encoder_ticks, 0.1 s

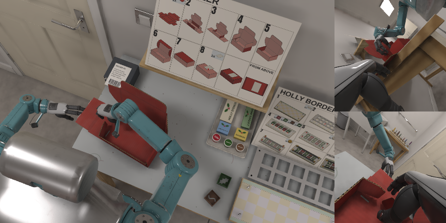R joints 60 8 -74 90 61 -63 -10, 399 111 924, 0 -1 -100, 12 99 -1, 53, tips 15 13 124, 22 80 125, 4 81 125. L joints 10 35 -9 54 127 -81 -118, 388 288 798, 26 -66 -71, -26 66 -71, 96, tips 15 13 123, 21 -106 124, 4 -106 125. Torso joints 359. Base. Camera 23 -333 2281, 35 17 -92, 44 -90 0
2734,2135,1208,3071,2740,1332,1936,53,15,13,124,22,80,125,4,81,125,2167,2450,1940,2665,3497,1131,708,96,15,13,123,21,-106,124,4,-106,125,359,0,0,2048

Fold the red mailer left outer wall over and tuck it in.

2725,2137,1203,3066,2739,1341,1924,53,15,13,124,22,81,125,4,81,125,2167,2450,1940,2666,3497,1131,708,96,15,13,123,21,-106,124,4,-106,125,359,0,0,2048
